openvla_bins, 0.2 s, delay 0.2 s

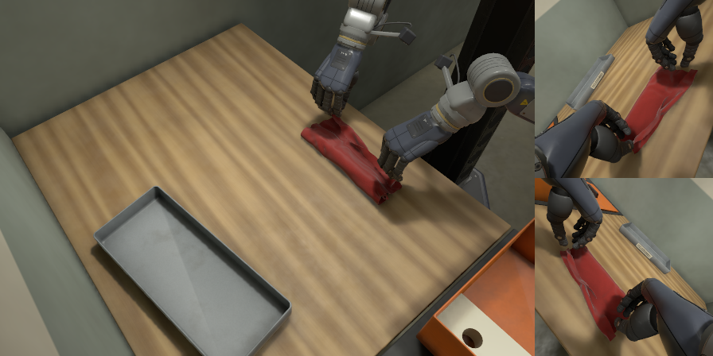R 160 -156 950, 5 58 81, -58 68 -45, 7, tips 15 34 124, 21 57 125, 4 56 125, -12 57 122, -28 59 109. L 260 -29 854, 5 58 81, 98 -18 6, 8, tips 15 -33 125, 21 -56 126, 4 -56 126, -13 -57 122, -28 -59 109. Base. Camera 1574, -5 -58 -81

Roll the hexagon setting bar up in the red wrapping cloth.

128 128 128 128 128 128 0 128 131 127 128 126 128 128 127 128 128 128 128 128 128 128 128 128 128 128 128 128 10 128 128 128 128 127 128 128 128 128 128 128 128 128 128 128 128 128 128
